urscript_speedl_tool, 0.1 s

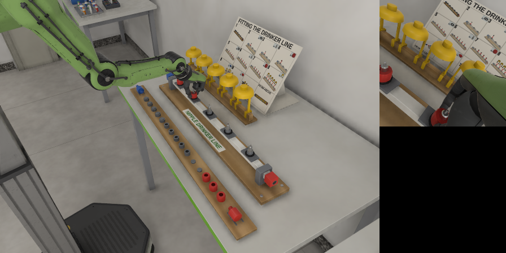R -29 689 1058, -7 99 9, 80 0 60, 11, tips 14 29 124, 15 64 125, 7 45 63, -11 43 56. Base. Camera 786, -4 63 77, 100 7 0

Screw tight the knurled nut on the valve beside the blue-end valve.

speedl(in_tool([-0.005, -0.002, -0.001, -0.10, 0.31, 0.50]), a=5)
rq_move(255)
set_thumb([0.000, 0.000, 0.000])
set_index([0.000, 0.000, 0.000])
set_middle([0.000, 0.000, 0.000])
set_ring([0.000, 0.000, 0.000])
set_base([0.000, 0.000, 0.00])
